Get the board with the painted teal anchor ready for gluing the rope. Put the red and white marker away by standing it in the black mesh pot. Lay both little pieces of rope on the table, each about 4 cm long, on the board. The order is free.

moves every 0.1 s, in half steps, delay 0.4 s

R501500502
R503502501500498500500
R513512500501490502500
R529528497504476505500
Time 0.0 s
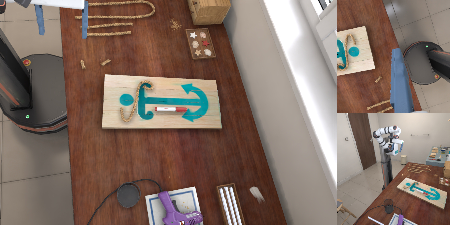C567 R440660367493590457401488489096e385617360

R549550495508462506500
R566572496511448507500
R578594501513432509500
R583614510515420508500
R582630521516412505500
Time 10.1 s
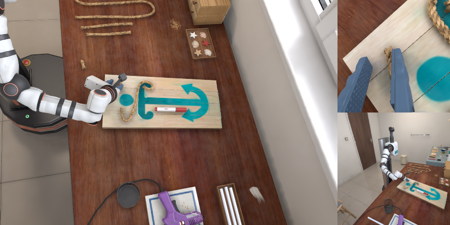C567 R489759381531571564590500456035e406711350

R436478545496466501500
R437488547496466501500
R437496547498466501500
R438500549498466501500
R439504548496466501500
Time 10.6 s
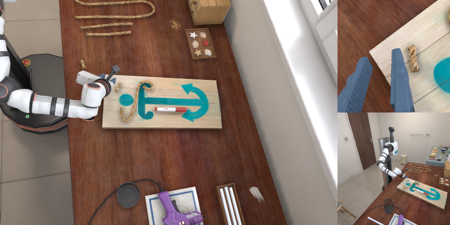C567 R479751385522572566595500468035e402702343

R447508544496470501500
R457510538498474501500
R468512531498480501500
R479512521499486503500
R490508514
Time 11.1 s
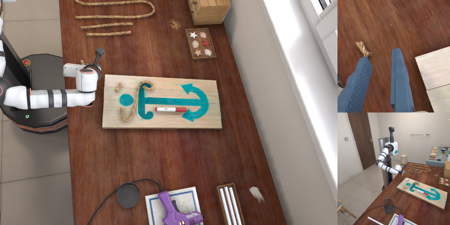C567 R462750397501574567600499499035e400700341

R495504506
hold
R499500503
hold
R495504504500498500497
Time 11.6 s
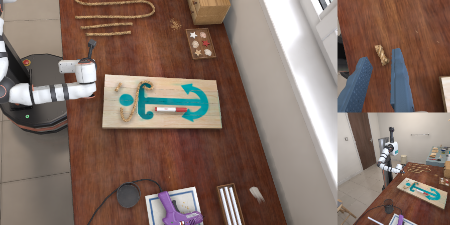C567 R455753404490575565599500515035e399707345

R488514508
R481524514
R478534517
R480538517499498498500
R486534515
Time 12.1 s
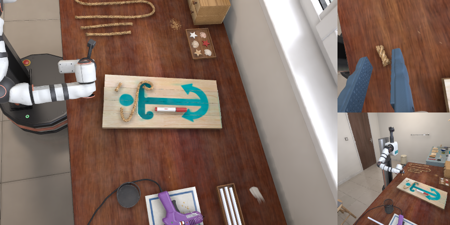C567 R454754405490575565599500515034e398708345

R493526513
R497518509
R499510504
hold
R501500502
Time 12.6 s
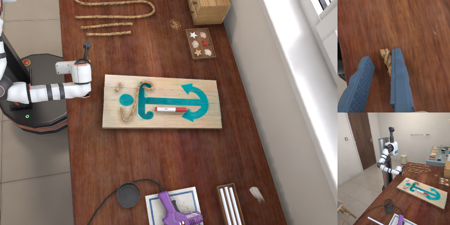C567 R449763409490575565599499516032e394713349

hold
hold
R499500503498500501475
hold
hold
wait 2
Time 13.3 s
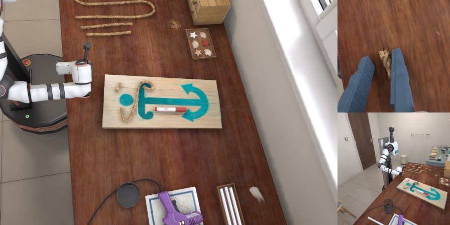C567 R449765409490575565599500516032e393716351

hold
R506490500500502500500
R516472497500504500500
R539460492502518499500
R571458484502540499500
R593462477502554499500
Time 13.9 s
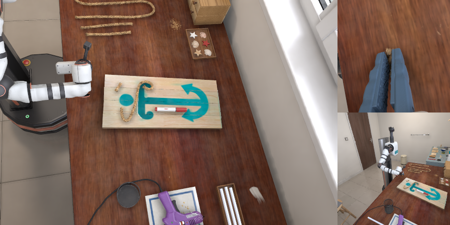C567 R449765410489576564599500516009e393716351

R603468474502558499500
R606476471502560499500
R608482469501560497500
R608486469503560497500
R608490469501560497500
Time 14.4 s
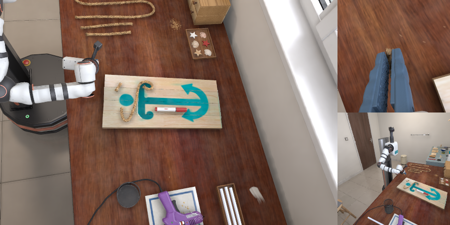C567 R463755406507575566599500490009e398710347

R607494467501558497500
R606496465501558496500
R606500463499558496500
R604502464499556498500
R602508464499556498500
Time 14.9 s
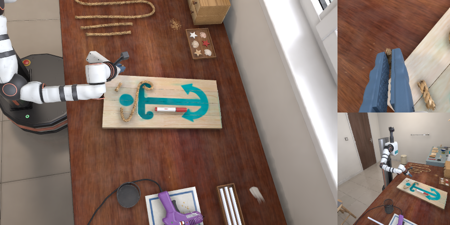C567 R493750397541574553579501438009e407713351

R598514464499554496500
R585520470499542496500
R564524478499526498500
R542526487497512499500
R521526494497504499500
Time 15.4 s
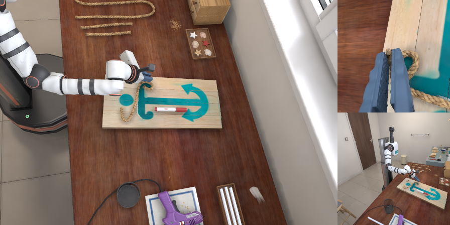C567 R522751387563573526536501407009e422716365

R506518500
R499508503
hold
hold
R499500503500500500526
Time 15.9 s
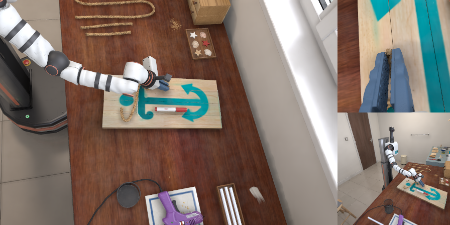C567 R539758381568572511515500401009e435712375

hold
hold
hold
R496498501
hold
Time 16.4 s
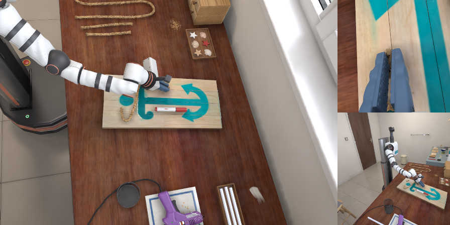C567 R539759381569572510515500401011e435712376

R494488495
R488472489
R477458472
R466448445500502500500
R462450426499506498500
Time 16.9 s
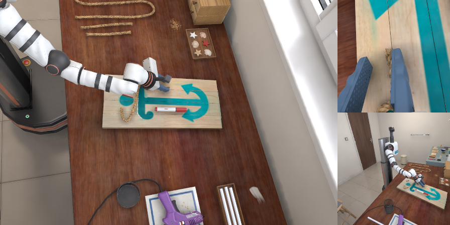C567 R539759381569572510515500401035e435712376

R465464413499506498500
R471478413500506500500
R478490421499508498500
R487502439499506498500
R495510462
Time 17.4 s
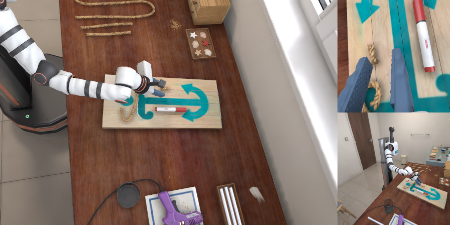C567 R531748367570571509512500401035e428711365

R498510480
R498504494498502501500
R498500501
hold
hold
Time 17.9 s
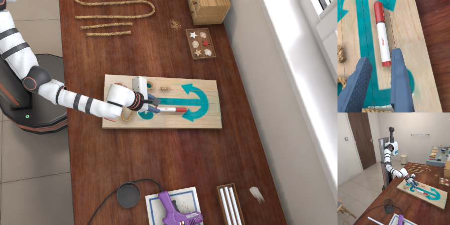C567 R528747351570571506508500400035e423707356

R502508508
R509518514499498498500
R512528517
R514536517500498500500
R512534513
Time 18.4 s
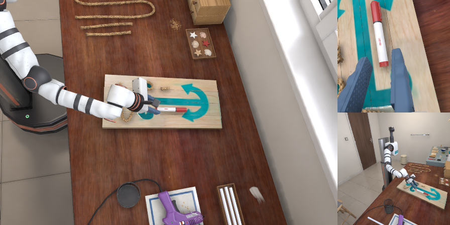C567 R528748350570571505508500400035e423707356

R509528510
R506518506
R503512503
hold
hold
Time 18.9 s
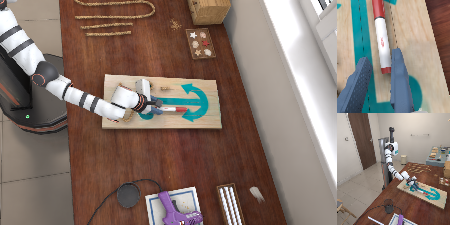C567 R532757354570571506509500400035e428709362

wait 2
R499500503500500500490
R499500503500500500490
R499500503500500500490
R498500501500500500483
hold
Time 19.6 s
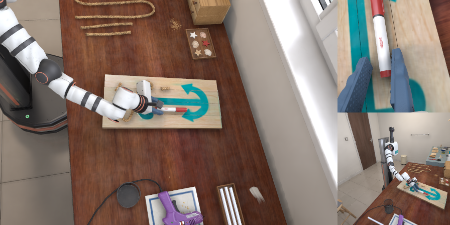C567 R532759354570571506509500400035e430709364

hold
hold
hold
R498488501500500500493
R497464497
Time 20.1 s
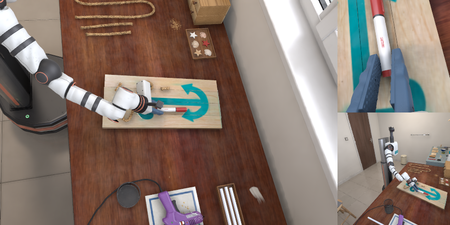C567 R532759354571571507509500400016e430709364

R491438484489494499500
R485418465472484498500
R481416451459476496500
R479428446453474496500
R478440442449472499500
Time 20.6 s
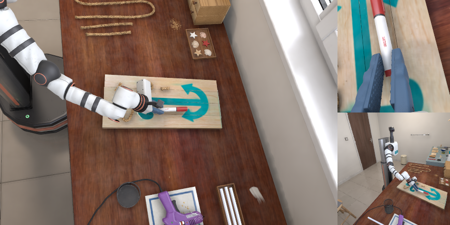C567 R532754353571571506510499400016e429709363

R477446440448472501500
R477450440449474503500
R477454440449474505500
R477460438448474508500
R475464439449474510500
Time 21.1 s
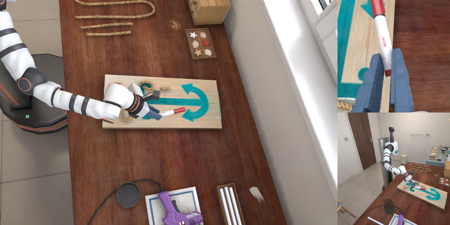C567 R527735339572569494532459414016e422702352

R475466439449476512500
R475466439450476513500
R475468439450476515500
R475472439451476517500
R475474441451478519500
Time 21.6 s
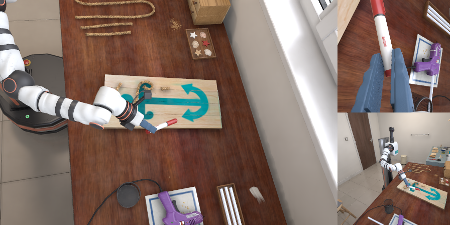C567 R521724321571567479553429454016e417693344

R475474441452478521500
R475476441453478523500
R475476441453478523500
R475478441454478527500
R474482443454478529500
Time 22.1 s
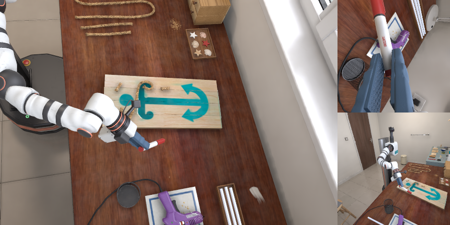C567 R514717304567565464571429504016e413685340

R475484445455480531500
R475486445458480532500
R478488450461482531500
R481492460467484527500
R485498471475490522500
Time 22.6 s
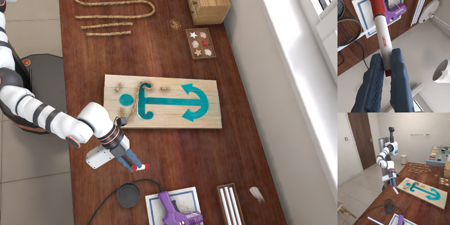C567 R508711287561562451579461547016e413681339

R489502478485494513500
R492504488
R495502497498500501500
hold
R499498504
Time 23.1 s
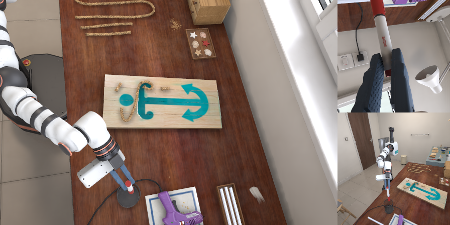C567 R503709275553561441575498566016e416681340

hold
hold
R497502503
R497512503e503514501
R497526503e503532501
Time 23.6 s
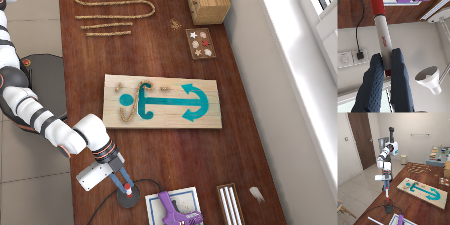C567 R503710273553560440575500566016e416681340

R499540503e503544501
R499550503e503546501
R499550504e503546501
R497542505e503544501
R497540503e503542501
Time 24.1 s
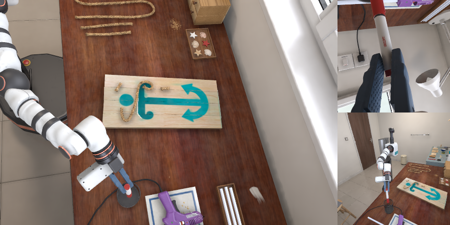C567 R503714273553560440575500566016e416685340

R497538503e503540501
R499536503e503540501
R499536503e503542501
R499540504e503542501
R497534505e503538501
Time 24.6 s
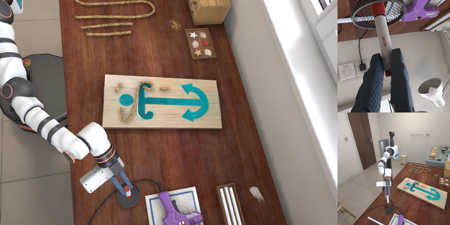C567 R503728273553560440575500566016e416697340

R497520503e502532499
hold
hold
hold
hold
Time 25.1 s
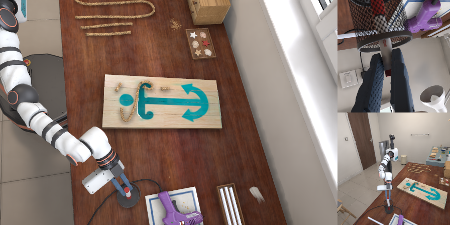C567 R503738273553560440575500566016e416708340

hold
R499500503500500500518
hold
hold
hold
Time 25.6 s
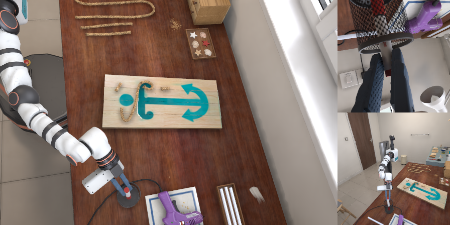C567 R503738273553560440575500566016e416710340

R497494505
R495482510
R491466513
R489450518
R486438523
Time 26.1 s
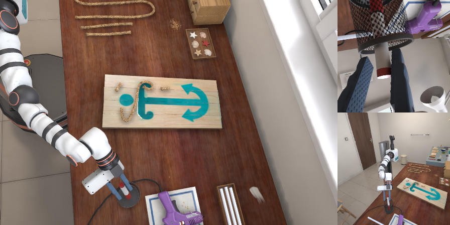C567 R503738273553560440575500566034e416710340

R485434526
R485438526
R486446523
R489454518
R491466513
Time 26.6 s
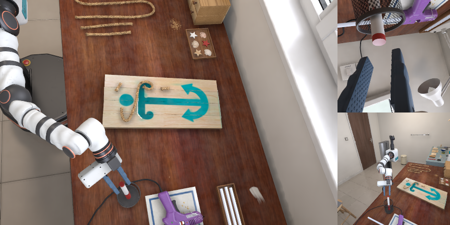C567 R500726277553560440575500566034e412705337

R495478510
hold
hold
hold
hold
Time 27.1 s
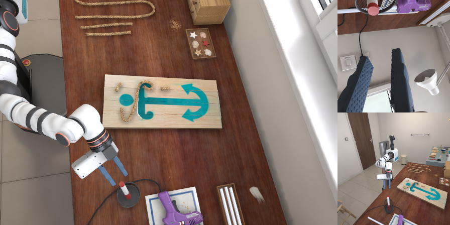C567 R498714282553560440575500566034e408696336

hold
hold
hold
hold
hold
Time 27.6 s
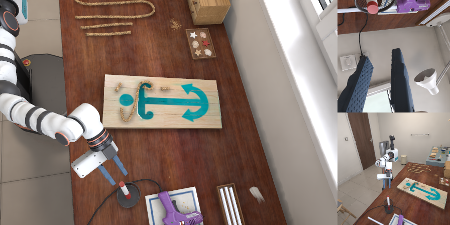C567 R498713282553560440575500566034e407695336

hold
hold
hold
hold
hold
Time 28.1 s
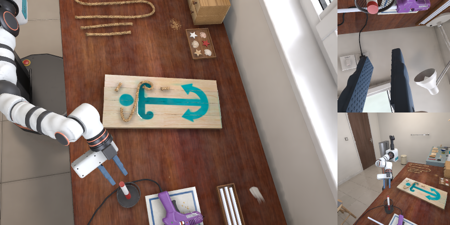C567 R498713282553560440575500566034e407695336

done
